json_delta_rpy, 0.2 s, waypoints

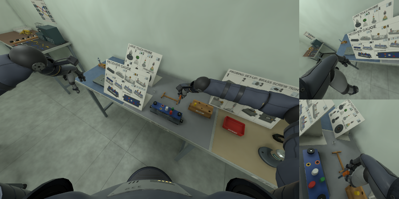R 585 -218 170, 0 0 -100, 99 14 0, 4, tips 14 36 124, 25 57 126, 6 53 124, -10 43 56, -22 42 51. L 518 360 333, 0 0 -100, -99 -17 0, 73, tips 15 -3 125, 24 -91 126, 6 -91 126, -10 -40 66, -21 -39 59. Base. Head 0 50. Camera 128 0 678, 64 0 -77, 0 -100 0

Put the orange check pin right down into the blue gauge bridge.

{"right": {"position": {"x": 0.3, "y": 55.4, "z": -0.5}, "rotation": {"roll": -0.1, "pitch": 0.0, "yaw": -2.7}, "grip": 0.00, "thumb": {"thumb_x": 4.6, "thumb_y": 16.7, "thumb_z": -6.0}, "index": {"index_x": -4.4, "index_y": -14.8, "index_z": -5.8}, "middle": {"middle_x": 0.0, "middle_y": -3.9, "middle_z": -1.8}, "ring": {"ring_x": -0.3, "ring_y": -0.5, "ring_z": 0.1}, "little": {"little_x": 0.3, "little_y": 0.1, "little_z": 0.2}}, "left": {"position": {"x": -0.1, "y": 0.2, "z": -0.1}, "thumb": {"thumb_x": 0.1, "thumb_y": -0.2, "thumb_z": 0.0}, "index": {"index_x": 0.0, "index_y": -0.7, "index_z": 0.0}, "middle": {"middle_x": 0.0, "middle_y": -0.8, "middle_z": 0.0}, "little": {"little_x": 0.2, "little_y": 0.0, "little_z": 0.0}}}
